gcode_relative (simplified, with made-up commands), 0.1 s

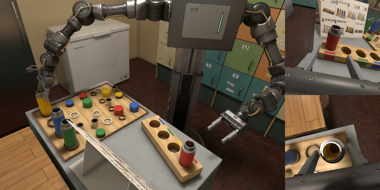R 352 -855 910, 32 -28 -91, -65 -76 0, 74. L 544 71 931, 52 -77 -37, -83 -56 0, 74. Base. Camera 1185 -211 1550, -82 -7 -57, -11 99 3

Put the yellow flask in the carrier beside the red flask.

T1 G91 G1 X2.3 Y-2.2 Z-6.9
